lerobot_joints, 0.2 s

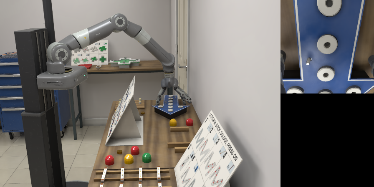R joints -37 62 -13 74 3 49 2, 652 331 48, 5 2 -100, 99 9 5, 152, tips 0 -90 177, 30 122 159, 0 90 178, -30 122 159. Torso joints 861. Base. Camera 873 -1678 700, -20 94 -28, 98 20 -3
{"j1.pos": -37.2, "j2.pos": 62.2, "j3.pos": -12.7, "j4.pos": 74.0, "j5.pos": 2.8, "j6.pos": 49.3, "j7.pos": 2.0, "grip.pos": 100, "thumb_x.pos": 0.0, "thumb_y.pos": -89.8, "thumb_z.pos": 177.2, "index_x.pos": 30.3, "index_y.pos": 122.5, "index_z.pos": 158.9, "middle_x.pos": 0.0, "middle_y.pos": 89.5, "middle_z.pos": 178.4, "ring_x.pos": -30.3, "ring_y.pos": 121.9, "ring_z.pos": 158.9, "t1.pos": 861.0, "forward.pos": 0.0, "left.pos": 0.0, "turn_left.pos": 0.0}

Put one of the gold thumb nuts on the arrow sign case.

{"j1.pos": -37.2, "j2.pos": 61.8, "j3.pos": -12.7, "j4.pos": 74.3, "j5.pos": 2.8, "j6.pos": 49.4, "j7.pos": 1.9, "grip.pos": 100, "thumb_x.pos": 0.0, "thumb_y.pos": -88.7, "thumb_z.pos": 175.7, "index_x.pos": 30.3, "index_y.pos": 125.0, "index_z.pos": 156.9, "middle_x.pos": 0.0, "middle_y.pos": 86.2, "middle_z.pos": 178.1, "ring_x.pos": -30.3, "ring_y.pos": 123.7, "ring_z.pos": 157.3, "t1.pos": 861.1, "forward.pos": -0.1, "left.pos": 0.0, "turn_left.pos": 0.0}
